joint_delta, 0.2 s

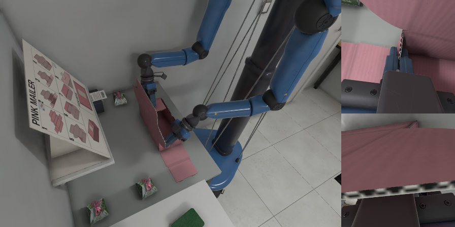R joints 0 4 94 21 -97 3, 461 -137 89, 0 35 -94, 0 -94 -35, 53. L joints -23 -12 93 -30 -38 41, 492 111 56, 76 1 -65, 1 -100 0, 7. Torso joints 788. Base. Camera 772 572 875, -35 -56 -75, -89 45 8

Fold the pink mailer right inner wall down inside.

R458500498421510536485 L501502492501502496494 B500500500
